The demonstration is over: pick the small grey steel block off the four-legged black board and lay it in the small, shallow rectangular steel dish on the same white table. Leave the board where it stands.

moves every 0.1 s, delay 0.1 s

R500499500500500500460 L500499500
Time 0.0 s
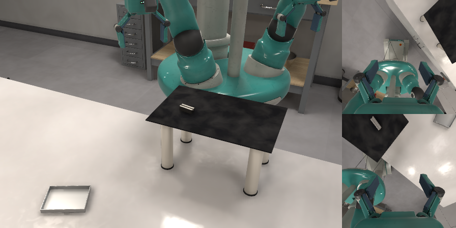C533 R483577457500600500406500467096e489530528 L584575470500600500406500467096e609536535

R501499500500499500460
R502500499499499499460
R504502497498497499460
R506503494497495498460
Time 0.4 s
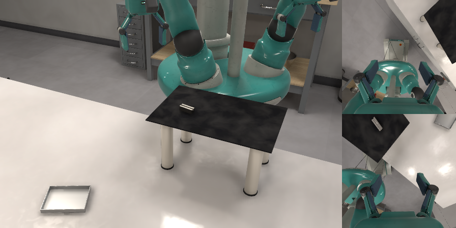C533 R483578457501600499406500466078e489530528 L584576470500600500406500467096e609536535

R509505492497493497469
R511507491496492497500
R513509490495491497500
R514509488494489496500
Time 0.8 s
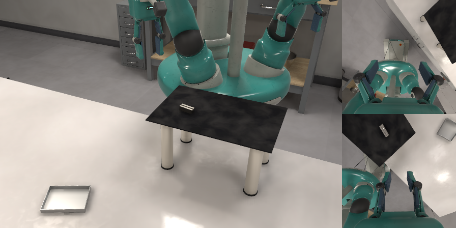C533 R487581453505600494410502456040e489531528 L584576470500600500406500467096e609536535

R515509486494488495500
R515510484494488495500
R516510484494489495500
R516510485493488495500
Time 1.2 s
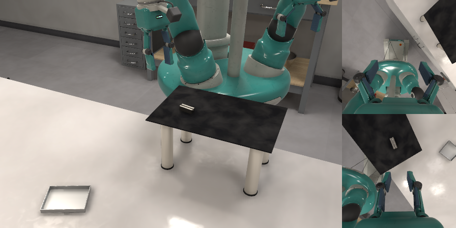C533 R494586447513598488420503441040e489531526 L584576470500600500406500467096e609536535

R516509486493488495500
R514509487494489496500
R513509487494490496500
R513508488494490496500
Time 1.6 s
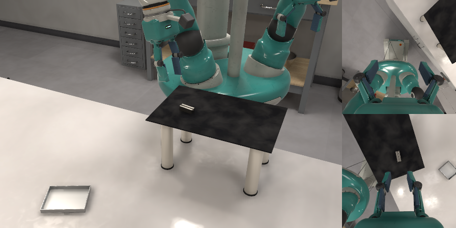C533 R501590441522596482431502428040e489532524 L584576470500600500406500467096e609536535

R511507490495491496500
R509505492496493497500
R507504494497495498500
R505501496498496499500
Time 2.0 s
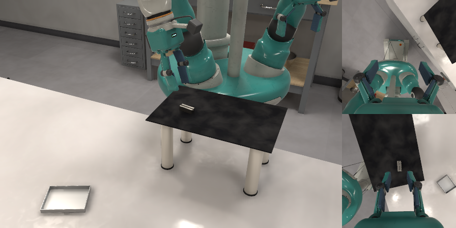C533 R505593436529593479440500420040e489533521 L584576470500600500406500467096e609536535

R503500499
hold
hold
hold
hold
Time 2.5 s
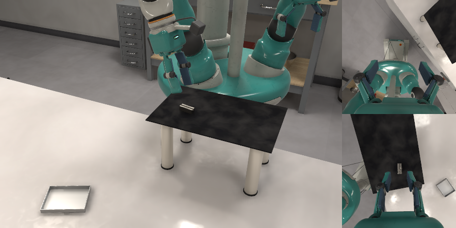C533 R506594436530593478442500418040e489533520 L584576470500600500406500467096e609536535

hold
R500498501
R500497501
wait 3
R500500500
R500501500
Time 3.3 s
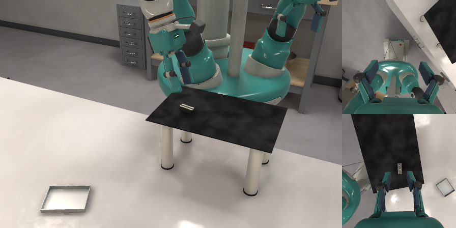C533 R506594436530593478442500418040e489533520 L584576470500600500406500467096e609536535

R501502500
R501503499
R501504499
R501505500500500499500
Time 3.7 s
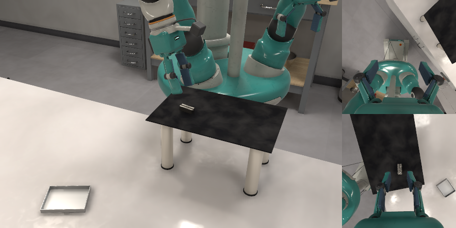C533 R507595435530593478442499418040e489533520 L584576470500600500406500467096e609536535

R502505500
R502504499
R501504499
R501504499
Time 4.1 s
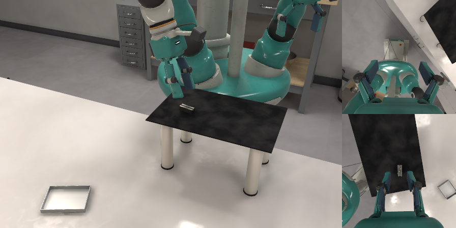C533 R507597435531593478442500418040e489533519 L584576470500600500406500467096e609536535

R501504499
R501504500
R501504500
R501504499
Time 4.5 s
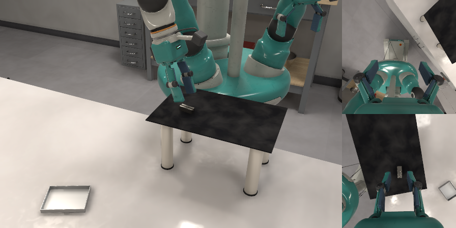C533 R508600434531593478442500418040e489533518 L584576470500600500406500467096e609536535

R502504499
R502504499
R502504499
R501504499
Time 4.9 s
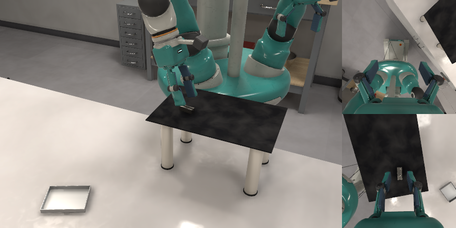C533 R509602434531593478442500418040e489534517 L584576470500600500406500467096e609536535

R501504499
R501504500
R501504500
R501504499
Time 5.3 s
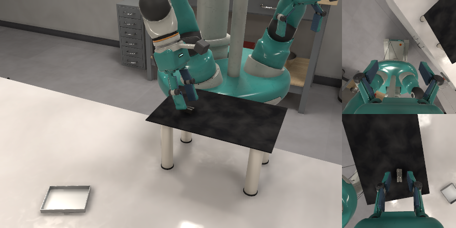C533 R509604433531593478442500418040e489534516 L584576470500600500406500467096e609536535

R501504499
R500503499
R500501500
R500500500
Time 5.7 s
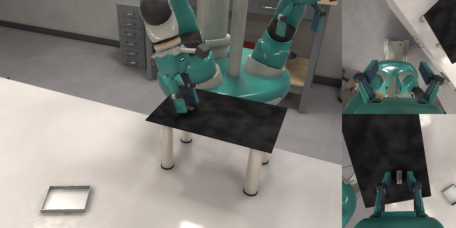C533 R510606433531593478442500418040e489535515 L584576470500600500406500467096e609536535

hold
hold
R500499501500500500484
hold
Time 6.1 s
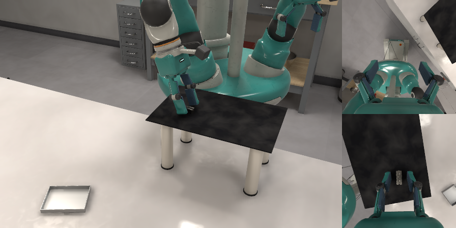C533 R510607433531593478442500418040e489535515 L584576470500600500406500467096e609536535

R501500500
hold
R501500500
hold
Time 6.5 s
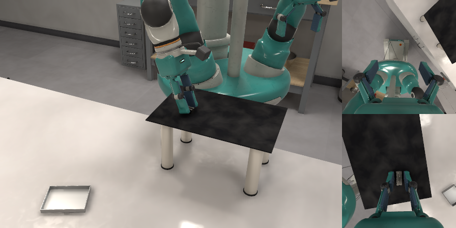C533 R510607432531593478442500418024e489535515 L584576470500600500406500467096e609536535

hold
R500499500500500500476
hold
hold
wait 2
